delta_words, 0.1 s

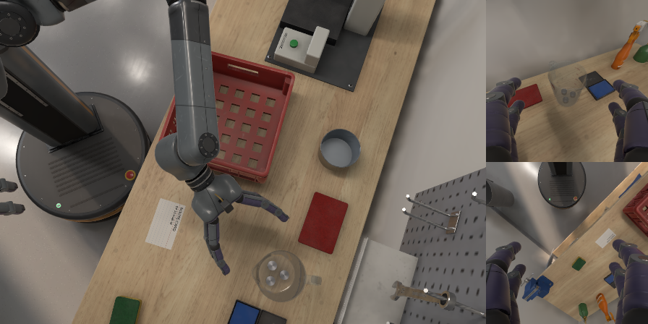R -493 750 71, 0 100 0, 91 0 41, 151, tips 22 -87 176, 22 87 176, -22 87 176, -22 -87 176. L 17 981 46, 56 53 -63, -75 1 -66, 151, tips 22 88 176, 22 -88 176, -22 -88 176, -22 88 176. Camera 1183, 0 97 22, 100 0 0

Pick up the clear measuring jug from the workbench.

R left 1 L right 9 down 19 near 12 tipnear 4 ccw 2 tipright 3
